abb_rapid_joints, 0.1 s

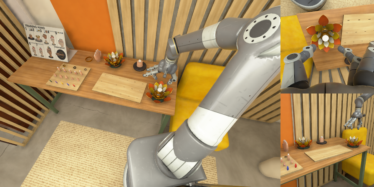R joints 59 33 53 114 -43 53 -62, 539 -104 215, 5 9 -99, 54 84 10, 69, tips 0 -48 176, 30 125 157, 0 45 178, -30 122 159. Torso joints 769. Base. Head -10 56. Camera 10 144 882, 55 -10 -83, -17 -98 0
MoveAbsJ [58.9,33.4,53.0,114.3,-43.1,53.5,-61.9], vmax, fine, tool0;
g_MoveTo 69.5;
Set_thumb [0.0,-47.6,176.1];
Set_index [30.3,124.6,157.1];
Set_middle [0.0,45.2,178.1];
Set_ring [-30.3,122.3,159.1];
Set_torso [769.2];
Set_base [0.0,0.0,0.0];
Set_head [-10.0,55.9];

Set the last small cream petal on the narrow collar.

MoveAbsJ [59.4,35.0,55.5,113.2,-47.4,58.3,-78.9], vmax, fine, tool0;
g_MoveTo 70.2;
Set_thumb [0.0,-48.0,176.1];
Set_index [30.3,123.9,157.5];
Set_middle [0.0,46.0,178.0];
Set_ring [-30.3,124.9,156.7];
Set_head [-10.1,55.9];
